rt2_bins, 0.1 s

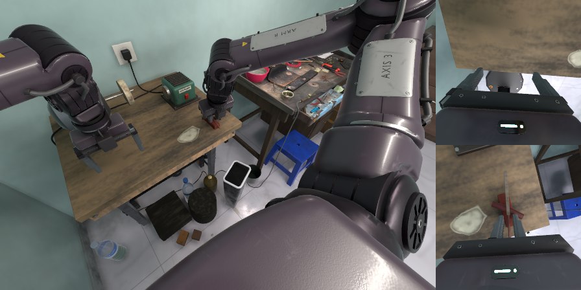R 523 -354 48, 36 -14 -92, -21 -98 7, 19. L 512 -10 98, 0 0 -100, 0 -100 0, 110. Camera 116 -50 497, 50 -40 -77, -62 -78 0

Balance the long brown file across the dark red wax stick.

0 127 128 135 128 128 128 211 128 128 128 128 128 128 0
